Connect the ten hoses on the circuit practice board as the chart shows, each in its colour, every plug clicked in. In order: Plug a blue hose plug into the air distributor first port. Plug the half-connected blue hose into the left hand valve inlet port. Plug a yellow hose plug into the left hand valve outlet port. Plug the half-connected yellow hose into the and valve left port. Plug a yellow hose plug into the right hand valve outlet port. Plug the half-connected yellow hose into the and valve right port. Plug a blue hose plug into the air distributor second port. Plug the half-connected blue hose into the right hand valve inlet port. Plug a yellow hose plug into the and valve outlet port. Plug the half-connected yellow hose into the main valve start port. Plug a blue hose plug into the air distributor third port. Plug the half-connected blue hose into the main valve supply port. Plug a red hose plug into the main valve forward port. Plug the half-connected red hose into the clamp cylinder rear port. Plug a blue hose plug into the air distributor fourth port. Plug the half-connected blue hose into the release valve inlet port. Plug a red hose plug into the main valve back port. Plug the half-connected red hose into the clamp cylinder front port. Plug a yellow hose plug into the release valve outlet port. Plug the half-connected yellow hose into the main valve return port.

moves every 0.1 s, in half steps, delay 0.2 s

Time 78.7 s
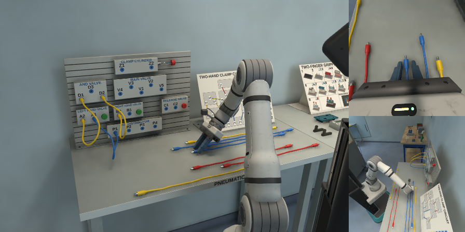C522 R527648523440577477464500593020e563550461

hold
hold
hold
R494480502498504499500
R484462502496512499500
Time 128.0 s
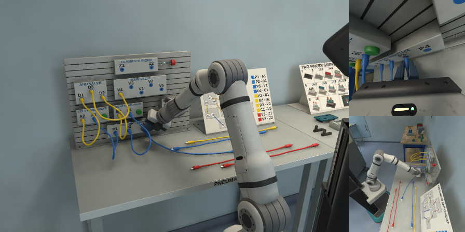C522 R468635550436564544577556531012e541549454

R496500507
R495500512
hold
hold
hold
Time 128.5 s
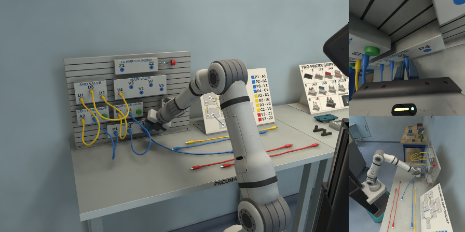C522 R468635551436564543577556531012e541549454

R497500503
R499500498
R499498496
R497498497
R496498499
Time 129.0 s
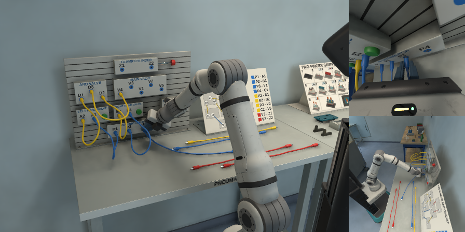C522 R468635551436563544577556530012e541549454

hold
R493500504
R491500507
R492498508
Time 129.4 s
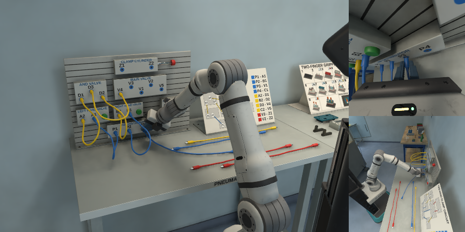C522 R468635551437563544577556530012e541549454

R494498510
hold
R494498510
hold
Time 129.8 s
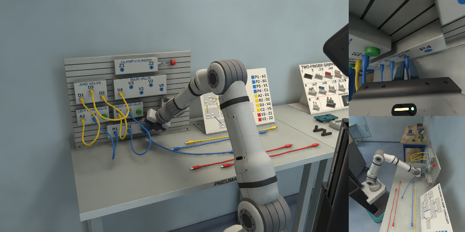C522 R468635551436564543577556530013e540549454

hold
hold
R494498510
R495498512
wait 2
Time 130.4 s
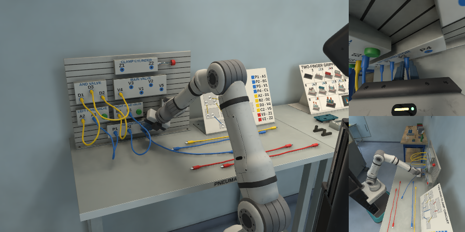C522 R468635551436564543577556530013e540549455

hold
R493500512
R492500517
R491500519
R490500522
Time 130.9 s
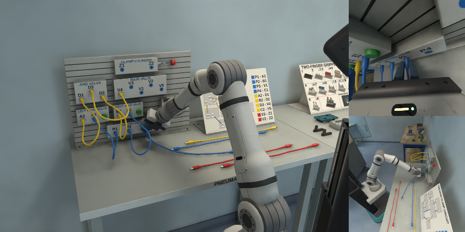C522 R467635551436564543577556530013e540549455

hold
hold
hold
R495500512
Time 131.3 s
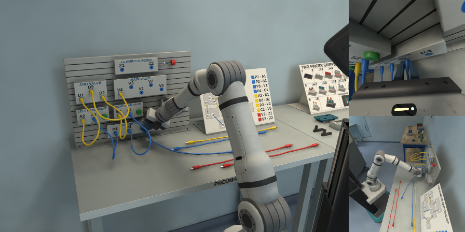C522 R467635552436564543577556531013e540550456

R494500510503502503515
R496500509502502501514
hold
R499500502
R502498501
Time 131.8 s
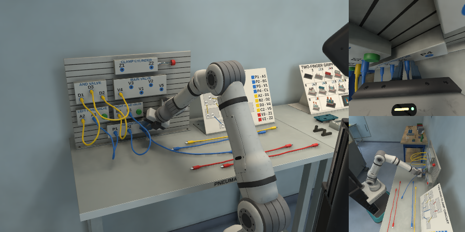C522 R467635553436563543577557531025e540550456

R515488496500502500500
R534476486499504498500
R558464477496510495500
R579462471491516490500
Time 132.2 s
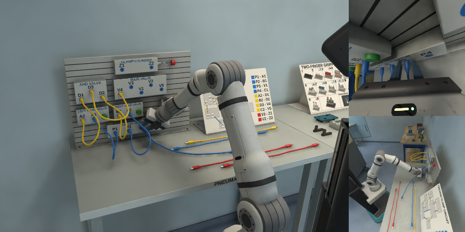C522 R468634553436564544577556530027e540550455

R599462468487524485500
R613466466484532480500
R621470464482542480500
R625474463480548481500
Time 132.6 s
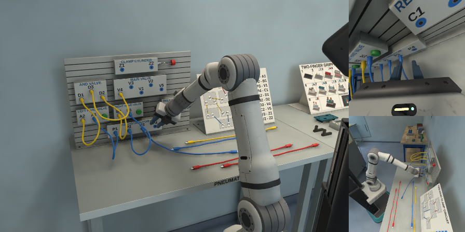C522 R486626547448571547585551515027e550541440

R625476458482554480500
R622478455482560482500
R617478450485564483500
R611478452487568483500
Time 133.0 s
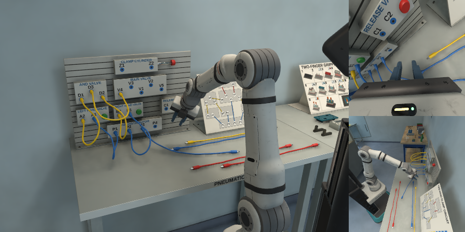C522 R509621540472582550590541483027e555537429

R601482455486568481500
R590484458484568482500
R584482458485570483500
R579482457485570483500
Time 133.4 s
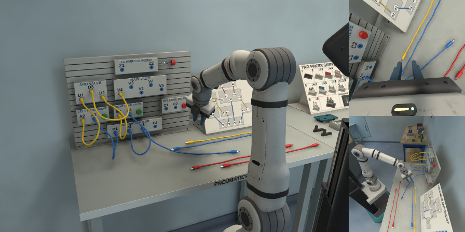C522 R532616529505588547575528440027e559535419

R574484460485564485500
R565490465484560488500
R554492470487552489500
R545494475487546491500
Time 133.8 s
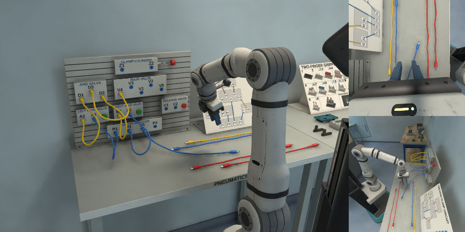C522 R548613521533590528540513409027e559535420

R538494479490538494500
R531496483493530496500
R521496488495520495500
R515498494495514497500
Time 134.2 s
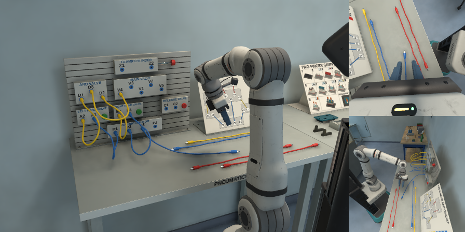C522 R559611515544590505505503400027e558536425

R508498498
R504500499
hold
hold
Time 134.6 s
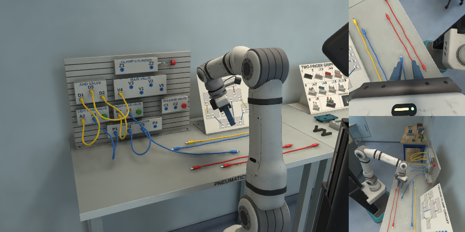C522 R562611514545589499497501400027e558537427

R504524505501498496500
R506550513499494490500
R509574518499492484500
R510584522501488481500
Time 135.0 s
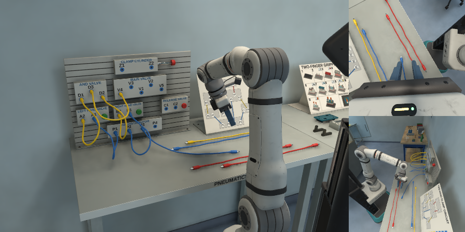C522 R562613514547589500497501400027e558537427

R510588522501488481500
R511584524501488481500
R510574520500490485500
R509564516502492491500
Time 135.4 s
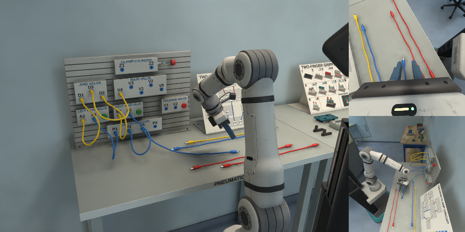C522 R565630518557582503505500400027e555539437

R509552510501496496500
R509544504
R506530500
R504518501
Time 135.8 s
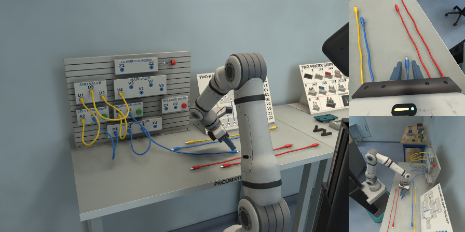C522 R567644522564577506510500401027e551543447

R502508499
hold
hold
R500500500500500500473
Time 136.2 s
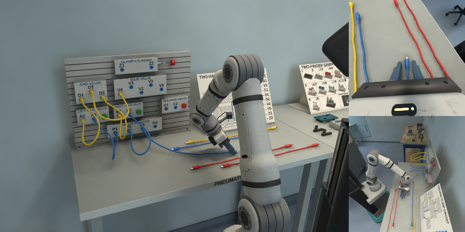C522 R568649522564577507510500401027e551544449

hold
hold
hold
hold
hold
